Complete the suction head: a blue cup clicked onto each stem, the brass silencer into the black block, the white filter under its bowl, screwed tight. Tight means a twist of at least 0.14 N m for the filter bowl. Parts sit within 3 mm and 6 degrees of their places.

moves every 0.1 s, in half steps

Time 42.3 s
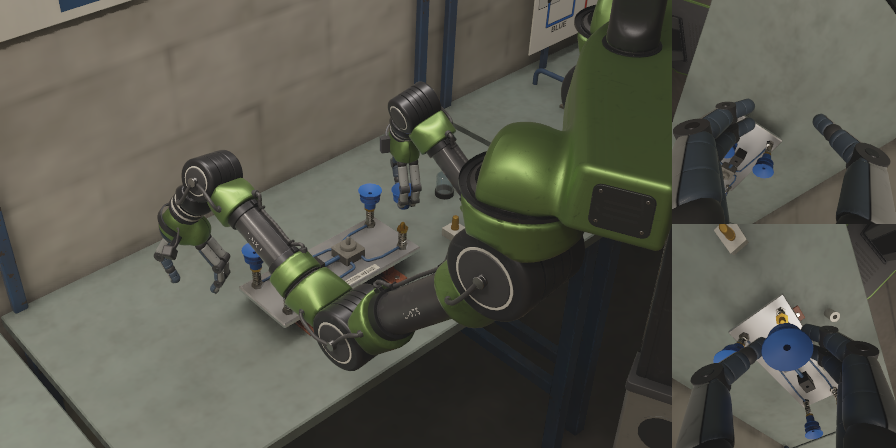C537 R531776639502600494522493403034t500475644i512526646m488526646e586766575 L436771569506600498405507530064t500541645i512460646m488460646e506743507

R502536499
R502542499
R501542497
R501536497
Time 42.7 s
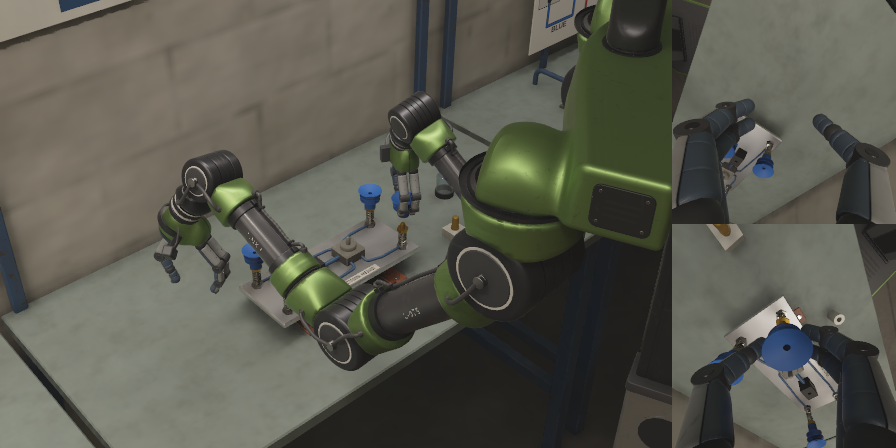C537 R531782640501600493521492403034t500475644i512526646m488526646e589766573 L436771569506600498405507530064t500541645i512460646m488460646e506743507

R501530497
R501526497
R501524497
R502524499
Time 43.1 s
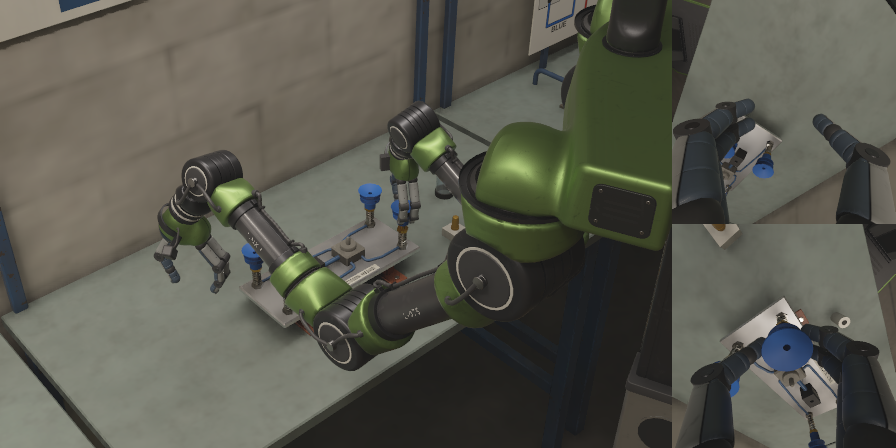C537 R530787639501600493522493403034t500475644i512526646m488526646e590767572 L436771569506600498405507530064t500541645i512460646m488460646e506743507

R502522499
R502522499
hold
hold
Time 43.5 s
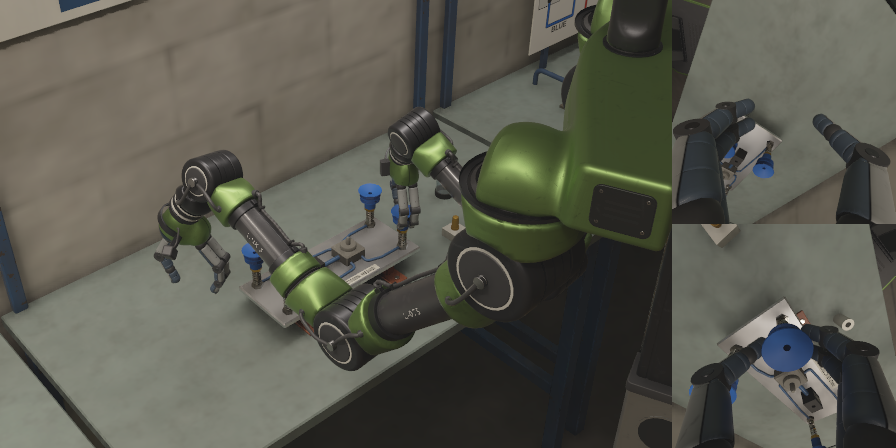C537 R531789639501600493522493403034t500475644i512526646m488526646e591767571 L436770569506600498405507530064t500541645i512460646m488460646e506743507

R502502499
R502494499
hold
R502494499
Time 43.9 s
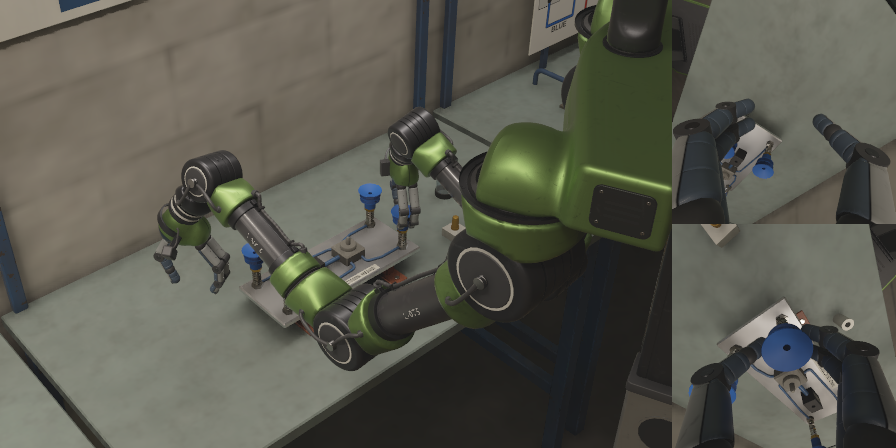C537 R531789639501600493522493403034t500475644i512526646m488526646e591767571 L435771569507600498405507530064t500541645i512460646m488460646e506743507

Rt500523492
hold
R502494499
hold
Rt500518494i500483494m500482494
R501496497t500506499i500494499m500494499
R501498497t500499500i500501500m500501500
Rt500498500i500502500m500502500
R501500497499500498500t500497500i500503500m500503500
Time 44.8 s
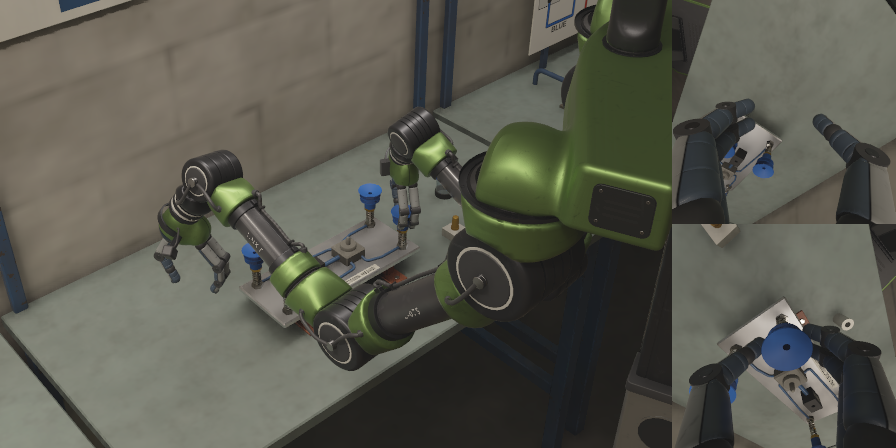C537 R531789639501600493522493403039t500472645i512529647m488529647e591767571 L436771569506600498405507530064t500541645i512460646m488460646e506743507

R501498497t500496500i500504500m500504500
R501492497t500487500i500512500m500511500
R501474497i500510500
R502454499t500492501
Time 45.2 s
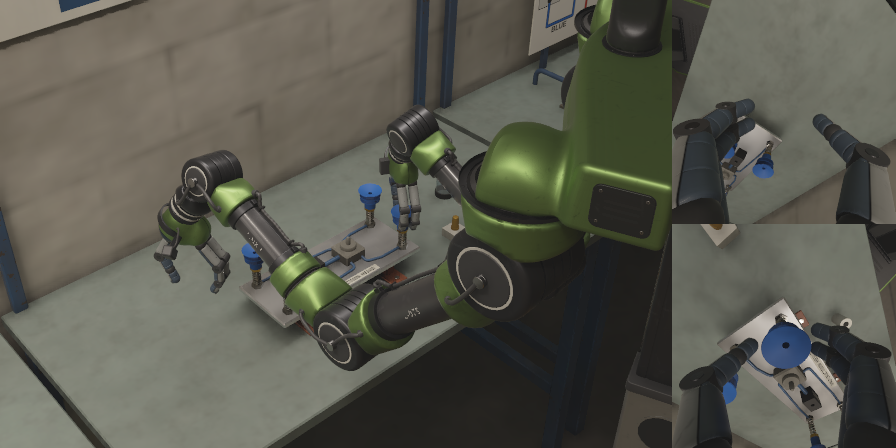C537 R531788639502600493521492403058t500462645i512537647m488537647e590767571 L436771569506600498405507530064t500541645i512460646m488460646e506743507

R507436503500502500500
R515428509500506500500
R535442525500510500500t500499500
R554462543500514500500t500504500i500496500m500496500
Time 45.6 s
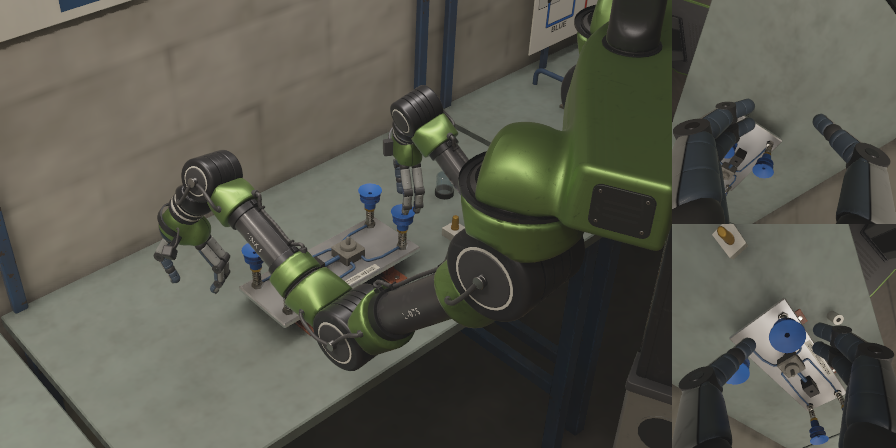C537 R532779641501600493519493402063t500459646i512540647m488539647e588766575 L436771569506600498405507530064t500541645i512460646m488460646e506743507

R578494562500518500500t500512500i500488500m500488500
R593520573500520500500t500512500i500488500m500488500
R600544581500522500500t500504500i500497500m500497500
R600560581502522499500t500508498i500494499m500494499
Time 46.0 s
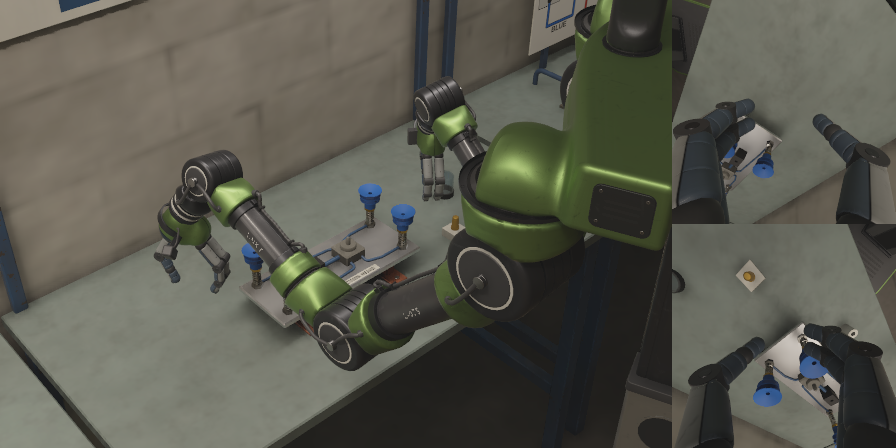C537 R547781653500600492508492401043t500470646i512530647m488530647e590766577 L436771569506600498405507530064t500541645i512460646m488460646e506743507

R593570573502522499500t500504500i500496500m500496500
R581576562502520499500t500507498i500494499m500494499
R562574548502518499500t500516495i500487497m500487497
R546568534503514501500t500502500i500498500m500498500
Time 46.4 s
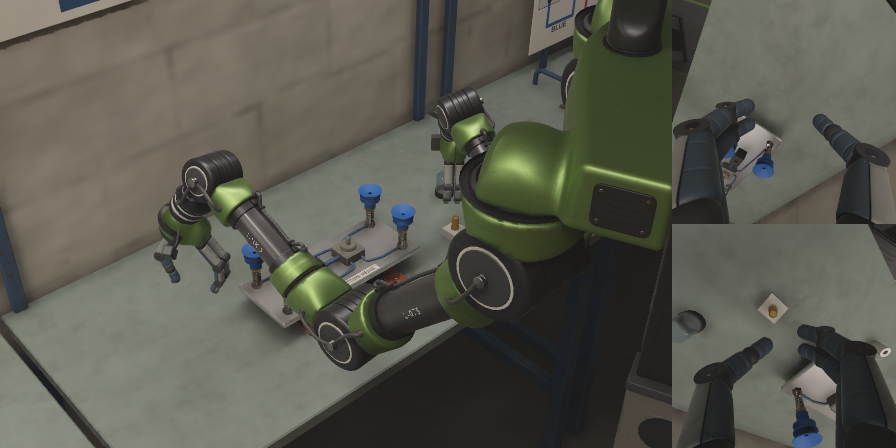C537 R557791662500600492498492400027t500479643i512523645m488523645e594766577 L436771569506600498405507530064t500541645i512460646m488460646e506743507

R530556521503510501500t500495502i500502501m500502501
R516542511
R508526502m500503501
hold
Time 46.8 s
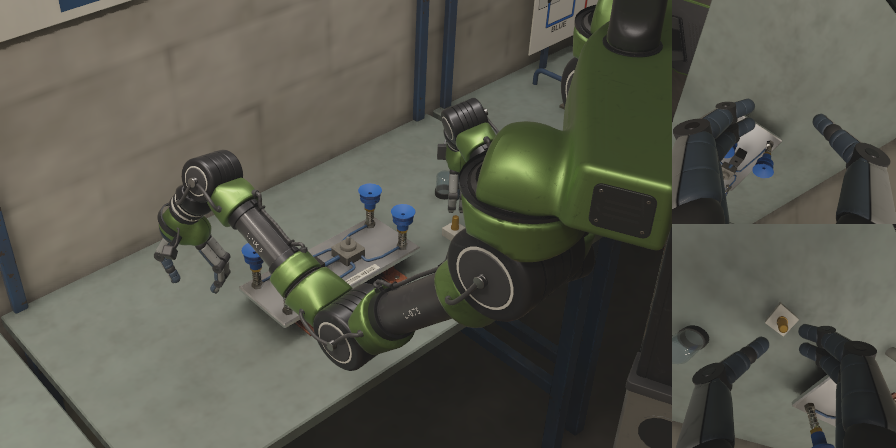C537 R561799665499600493494492400032t500475645i512524646m488524646e595767576 L436771569506600498405507530064t500541645i512460646m488460646e506743507

R501504497
hold
hold
hold
R502514499
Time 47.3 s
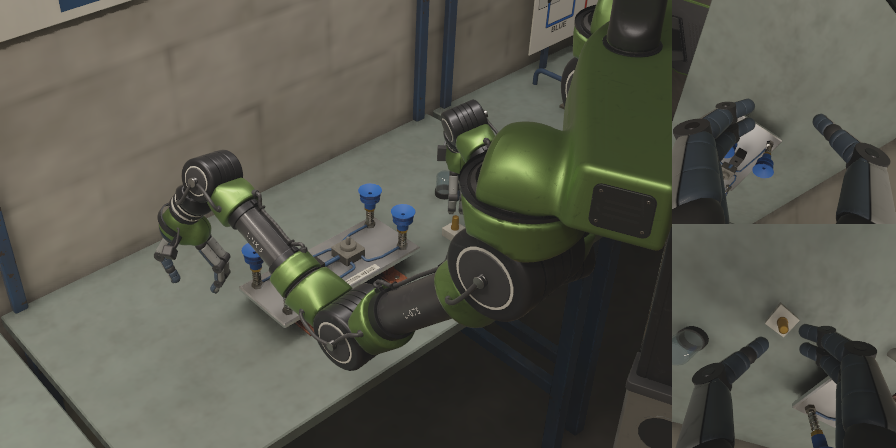C537 R561800665499600493494493400033t500474645i512524646m488525647e595767576 L436771569506600498405507530064t500541645i512460646m488460646e506743507

R503532501
R503548501
R501554502
R501548502
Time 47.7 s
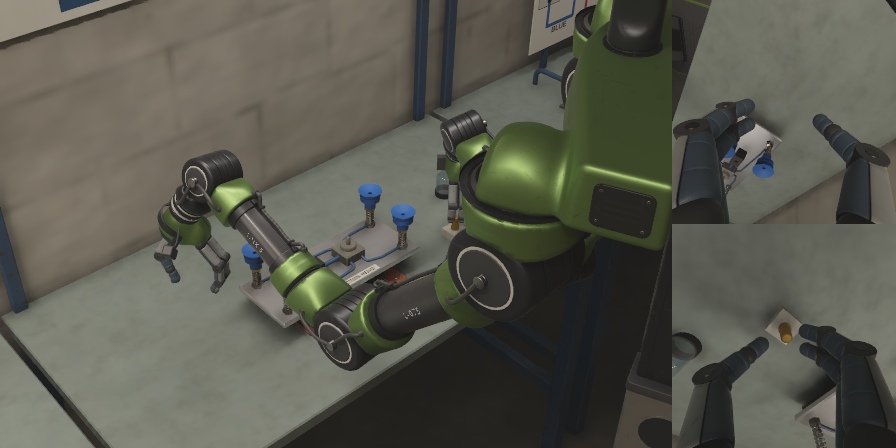C537 R561807666499600493494493400033t500474645i512524646m488525647e596767575 L436771569506600498405507530064t500541645i512460646m488460646e506743507

R502538499t500504500i500496500m500496500
R502524499m500495500
R501514497t500505500i500496500m500495500
Rt500505500i500496500m500495500
